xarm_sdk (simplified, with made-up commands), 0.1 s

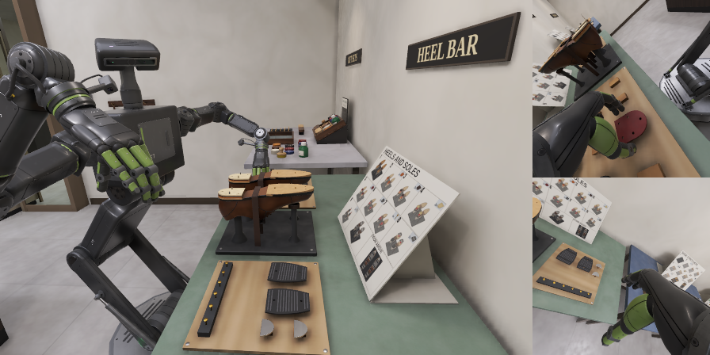R 398 -450 1123, 0 0 -100, 100 0 0, 96, tips 15 -12 123, 21 106 124, 4 106 125, -13 107 122, -28 104 102. L 321 370 842, 0 -2 -100, -23 97 -2, 64, tips 15 -7 125, 24 -86 125, 6 -86 125, -10 -40 66, -21 -39 60. Base. Camera 771 -802 1285, -31 89 -32, 95 32 -4
right.set_servo_cartesian([398.3, -449.8, 1122.6, -179.9, -0.1, 90.0])
right.set_gripper_position(850)
right.move_thumb(15.0, -11.9, 123.1)
right.move_index(21.1, 105.6, 124.2)
right.move_middle(3.9, 106.2, 125.3)
right.move_ring(-12.5, 106.7, 121.6)
right.move_little(-28.2, 104.3, 102.2)
left.set_servo_cartesian([320.5, 370.1, 842.4, -179.0, -0.1, -166.6])
left.set_gripper_position(565)
left.move_thumb(15.4, -6.9, 124.7)
left.move_index(23.7, -85.7, 125.3)
left.move_middle(6.4, -85.8, 125.2)
left.move_ring(-9.7, -40.4, 66.0)
left.move_little(-21.1, -39.1, 59.5)
base.move(0.0, 0.0, 0.0)

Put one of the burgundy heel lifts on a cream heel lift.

right.set_servo_cartesian([398.2, -449.7, 1122.8, -179.9, -0.1, 90.0])
left.set_servo_cartesian([321.3, 369.0, 838.2, -179.0, -0.1, -167.8])
left.set_gripper_position(570)
left.move_thumb(15.5, -6.3, 124.7)
left.move_index(23.6, -85.9, 125.3)
left.move_ring(-9.7, -40.9, 65.3)
left.move_little(-20.8, -39.0, 59.6)
base.move(-0.1, 0.1, 0.0)
